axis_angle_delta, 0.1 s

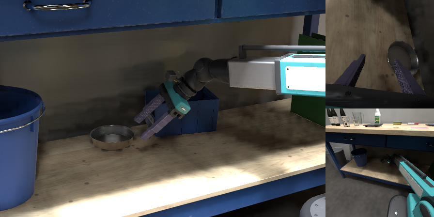R 463 -688 355, 58 -37 -72, -19 -93 33, 72. Camera 1148 672 981, -46 -82 -35, -88 48 2

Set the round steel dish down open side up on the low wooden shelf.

position: -1.4 1.5 0.3; rotation: -0.41 0.59 0.69 0.1; gripper: 10.7
